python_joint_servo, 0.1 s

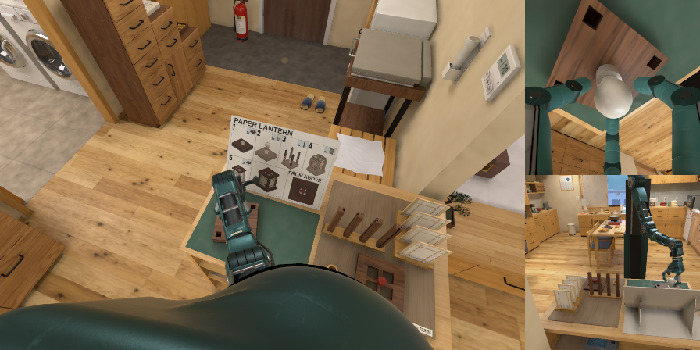R joints -40 23 64 -10 -58 -160, 433 280 104, -16 -7 -99, -91 -38 17, 60, tips 0 -38 153, 33 19 152, -33 19 153. Torso joints 845. Base. Camera 96 28 946, 52 22 -83, 39 -92 0
arm.servo_j([-0.693, 0.393, 1.113, -0.179, -1.008, -2.788])
arm.gripper.move(0.060)
arm.move_thumb(0.000, -0.038, 0.153)
arm.move_index(0.033, 0.019, 0.152)
arm.move_middle(-0.033, 0.019, 0.153)
torso.move(0.845)
base.move(0.000, 0.000, 0.000)

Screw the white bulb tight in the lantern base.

arm.servo_j([-0.691, 0.394, 1.107, -0.179, -1.004, -2.787])
arm.gripper.move(0.052)
arm.move_thumb(0.000, -0.032, 0.153)
arm.move_index(0.028, 0.016, 0.153)
arm.move_middle(-0.028, 0.016, 0.153)
